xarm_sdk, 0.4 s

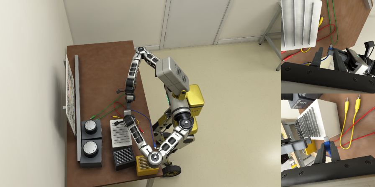R 381 -63 150, 16 66 -73, 1 -74 -67, 14. L 402 -5 183, 2 -70 -71, 1 -71 70, 30. Base. Camera 508 894 1704, -13 -57 -81, -99 16 5
right.set_servo_cartesian([380.8, -63.0, 149.7, -137.4, -7.2, -5.7])
right.set_gripper_position(108)
left.set_servo_cartesian([402.1, -5.4, 183.3, 135.2, -0.3, 1.2])
left.set_gripper_position(232)
base.move(0.0, 0.0, 0.0)

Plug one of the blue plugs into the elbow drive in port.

right.set_servo_cartesian([423.3, -87.7, 150.3, -148.2, -8.4, -4.2])
right.set_gripper_position(0)
left.set_servo_cartesian([402.4, 22.6, 193.4, 135.9, -0.7, 1.8])
